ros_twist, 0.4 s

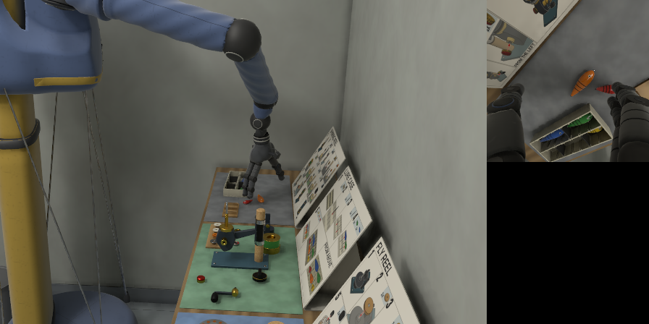R 767 -135 62, 13 8 -99, -88 -45 -15, 152, tips 0 -92 177, 15 90 178, -15 89 179. Camera 170 -2038 811, 24 92 -32, 97 -25 3

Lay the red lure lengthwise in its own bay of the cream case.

twist: {linear: {x: -0.002, y: 0.001, z: 0.017}, angular: {x: 0.00, y: 0.00, z: 0.00}}
gripper: {position: 0.152}
thumb: {thumb_x: 0.000, thumb_y: 0.000, thumb_z: 0.000}
index: {index_x: 0.000, index_y: 0.000, index_z: 0.000}
middle: {middle_x: 0.000, middle_y: 0.002, middle_z: -0.003}
